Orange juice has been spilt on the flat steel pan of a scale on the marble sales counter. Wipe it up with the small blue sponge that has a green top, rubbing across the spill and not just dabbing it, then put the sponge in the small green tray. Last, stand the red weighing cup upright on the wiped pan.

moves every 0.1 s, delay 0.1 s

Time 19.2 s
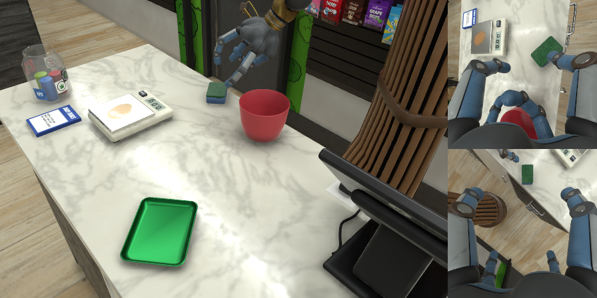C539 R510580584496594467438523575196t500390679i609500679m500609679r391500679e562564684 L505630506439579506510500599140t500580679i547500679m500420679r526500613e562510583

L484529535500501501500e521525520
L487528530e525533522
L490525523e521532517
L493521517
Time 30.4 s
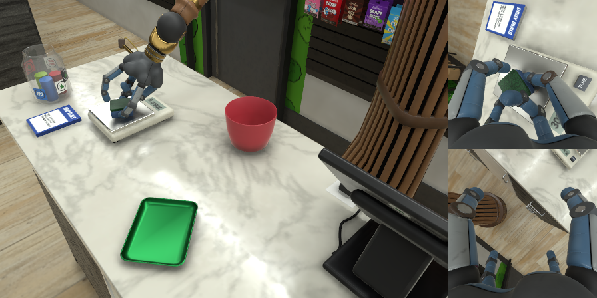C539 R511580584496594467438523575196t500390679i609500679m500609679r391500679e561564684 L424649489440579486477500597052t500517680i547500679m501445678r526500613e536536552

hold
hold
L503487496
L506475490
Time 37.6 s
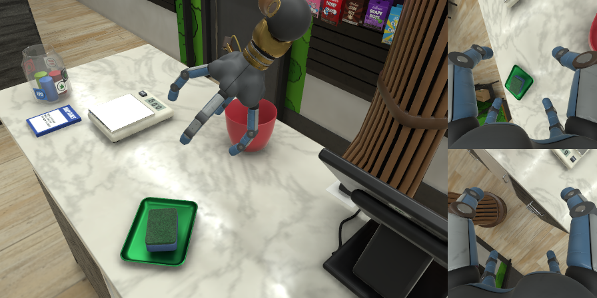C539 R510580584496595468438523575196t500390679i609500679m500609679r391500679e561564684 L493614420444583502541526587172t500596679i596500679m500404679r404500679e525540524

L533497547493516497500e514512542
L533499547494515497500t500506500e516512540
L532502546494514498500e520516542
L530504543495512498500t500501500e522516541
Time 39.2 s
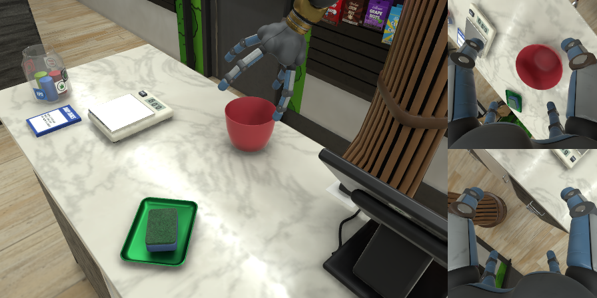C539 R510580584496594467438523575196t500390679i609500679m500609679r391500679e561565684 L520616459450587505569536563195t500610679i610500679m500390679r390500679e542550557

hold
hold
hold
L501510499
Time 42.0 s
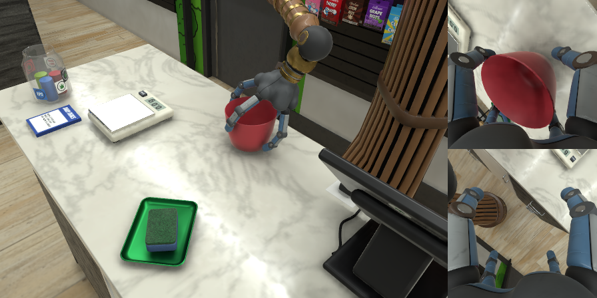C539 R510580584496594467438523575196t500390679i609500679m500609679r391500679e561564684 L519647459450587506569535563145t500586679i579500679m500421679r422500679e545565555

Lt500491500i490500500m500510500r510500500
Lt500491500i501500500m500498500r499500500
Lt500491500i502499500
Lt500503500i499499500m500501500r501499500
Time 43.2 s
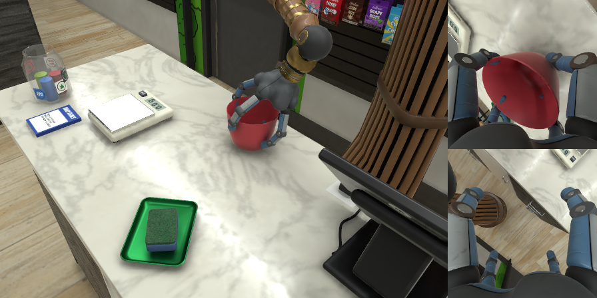C539 R510580584496594467438523575196t500390679i609500679m500609679r391500679e561564684 L519646459450587506569535563128t500576679i573502679m499428679r427501679e545564556

L500465499e494481503
L497457501e493475504
L484458504e496473507
L470465507e500475511
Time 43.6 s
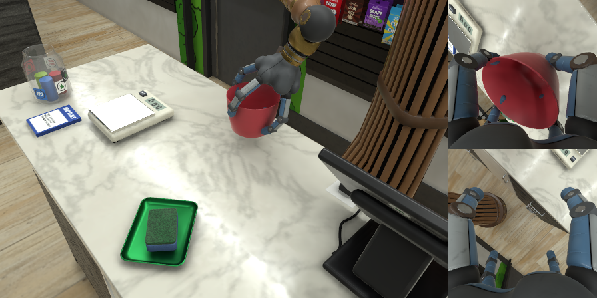C539 R510580584496594467438523575196t500390679i609500679m500609679r391500679e561565684 L518631459450587506569535564128t500576679i573502679m499428679r427501679e543554558

L459479511e503479512
L453492512e504485511
L449498513e504489510
L449499513e502490506
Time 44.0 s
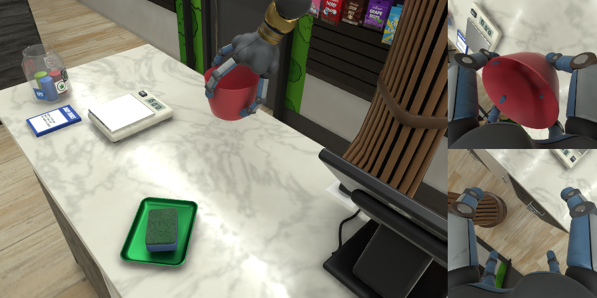C539 R510580584496594467438523575196t500390679i609500679m500609679r391500679e561564684 L499623465451587506569535563128t500576679i573502679m499428679r427501679e544547562

L450499513e501493504
L451499513e500495502
L450499513e498497498
L450499513e496495496
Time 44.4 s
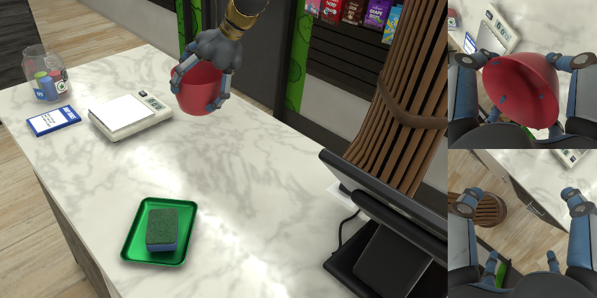C539 R510580584496594467438523575196t500390679i609500679m500609679r391500679e561564684 L476623471451587506569535563128t500576679i573502679m499428679r427501679e544544563

L450499513e495496494
L450499513e494498492
L450499513e492501488
L451500513e491502486
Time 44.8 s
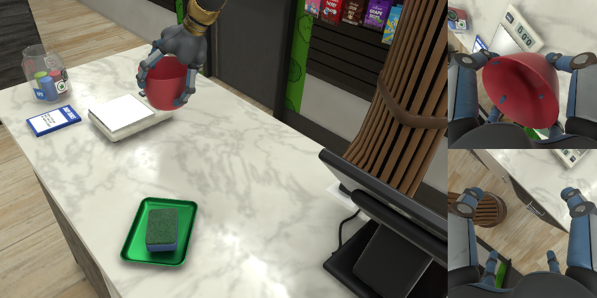C539 R510580584496594467438523575196t500390679i609500679m500609679r391500679e561565684 L454623477451587506569535563128t500576679i573502679m499428679r427501679e541542559

L451500512499500501500e489500483
L451500512e488502480
L455505511e488506478
L462512510e489511477
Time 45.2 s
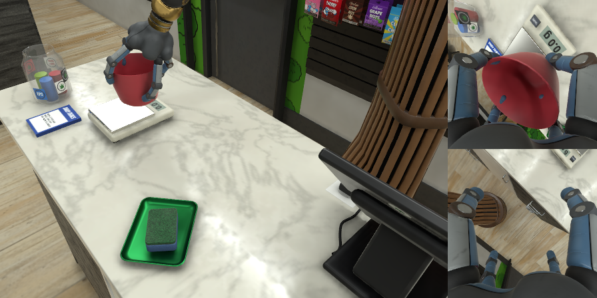C539 R510580584496594467438523575196t500390679i609500679m500609679r391500679e561564684 L429624484451587505569535563128t500576679i573502679m499428679r427501679e537542552

L474520506e492514480
L487524503
L496522501
L501516499
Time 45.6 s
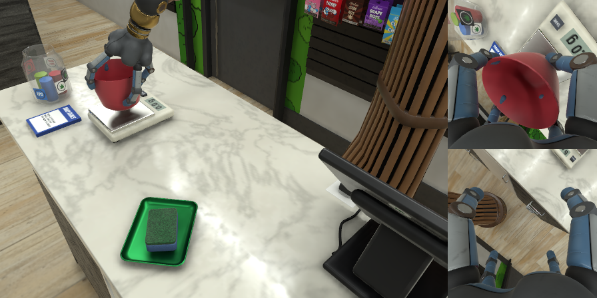C539 R510580584496594467438523575196t500390679i609500679m500609679r391500679e561565684 L421632486451587505569535563128t500576679i573502679m499428679r427501679e535548547

L502508498
L502503499
hold
hold
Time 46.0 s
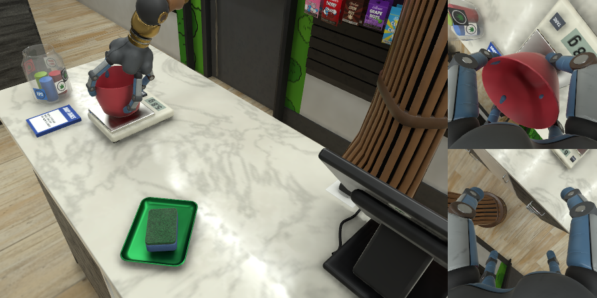C539 R510580584496594467438523575196t500390679i609500679m500609679r391500679e561564684 L421636486450587505569536563128t500576679i573502679m499428679r427501679e535549546

Lt500495500i490499500m501509500r510500500
L502499499t500501500i499500500m500501500r500500501
L502498499i501500500m500499500r499500500
L501497499t500502500i501500500m500499500r499500500
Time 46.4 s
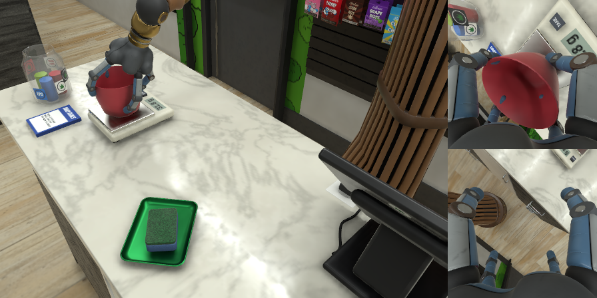C539 R510580584496594467438523575196t500390679i609500679m500609679r391500679e561564684 L421636486450587505569536563130t500577679i574502679m499427679r426501679e535549546

L501496499t500502500i502500500m500498500r499500500
L501493499t500502500i502500500m500498500r498500500
L502486499t500508500i509499500m501489500r491500500
L502477499t500512500i514498500m501485500r486500499e497488499
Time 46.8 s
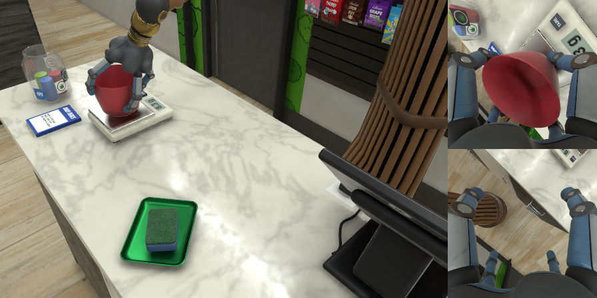C539 R510580584496594467438523575196t500390679i609500679m500609679r391500679e561564684 L421633486450587505569536563135t500580679i577502679m499425679r423501679e535548547

L502466499t500516500i517498500m501482500r483499500e496481500
L501456499t500518500i517499500m500482500r482499500e497478501
L503450499t500517500i517500500m500482500r482500500e497474502
L506447499t500513500i516500500m500484499r485500499
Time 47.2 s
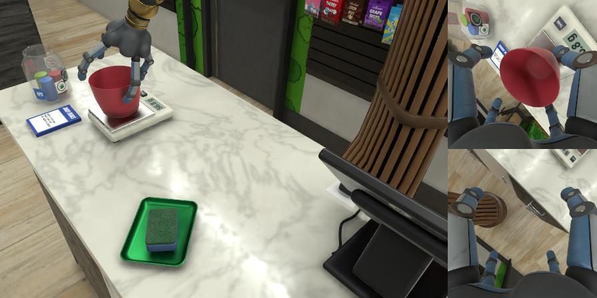C539 R510580584496594467438523575196t500390679i609500679m500609679r391500679e561565684 L421618486450586505569536563177t500600679i597500679m500403679r403500680e535537550

L516450497i510500500
L527455495t500503500r496500500e505477511
L536465495e508479515
L539474495e510485516
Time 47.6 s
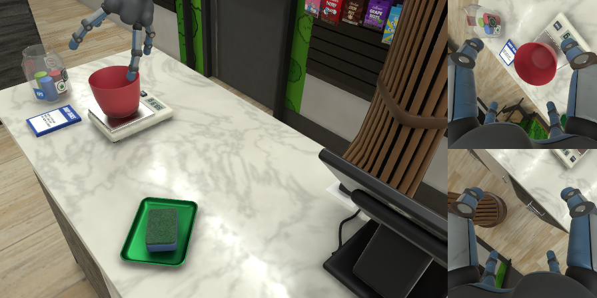C539 R510580584496594467438523575196t500390679i609500679m500609679r391500679e562564684 L429597485450586505569536563195t500610679i610500679m500390678r390500679e538526557

L536482496e507491511
L529485496e505492507
L517493496
L506499498
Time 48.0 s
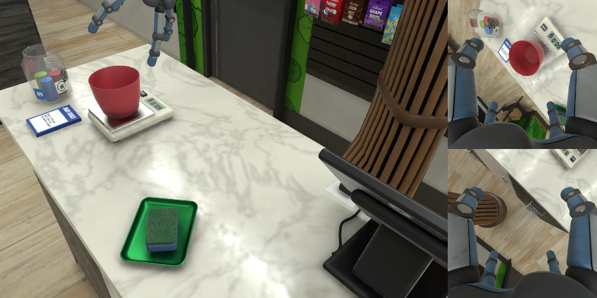C539 R511580584496594467438523575196t500390679i609500679m500609679r391500679e561565684 L443590483450586505569536563195t500610679i610500679m500390678r390500679e542522562

L501499498
hold
hold
hold
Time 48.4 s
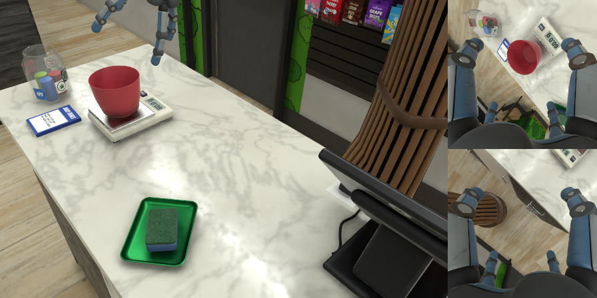C539 R510580584496594467438523575196t500390679i609500679m500609679r391500679e561565684 L443590483450587505569536563195t500610679i610500679m500390678r390500679e542522562

hold
hold
hold
hold
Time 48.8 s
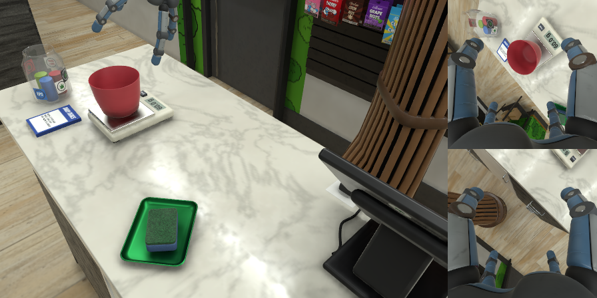C539 R510580584496594467438523575196t500390679i609500679m500609679r391500679e561565684 L443589483450587505569536563195t500610679i610500679m500390678r390500679e542522562

hold
hold
hold
hold
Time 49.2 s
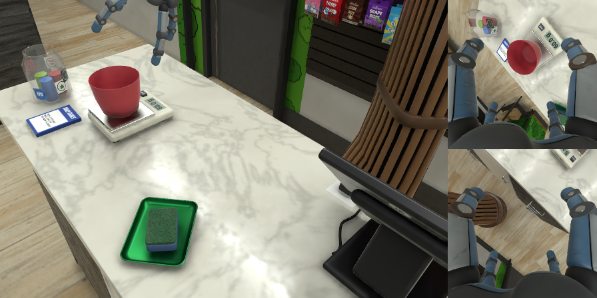C539 R510580584496594467438523575196t500390679i609500679m500609679r391500679e561565684 L443590483450587505569536563195t500610679i610500679m500390678r390500679e542522562

hold
hold
hold
hold
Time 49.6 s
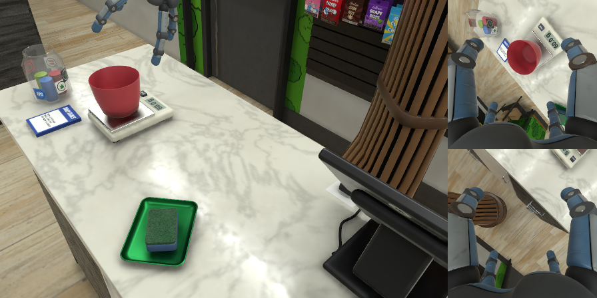C539 R510580584496594467438523575196t500390679i609500679m500609679r391500679e561565684 L443590483450587505569536563195t500610679i610500679m500390678r390500679e542522562

done
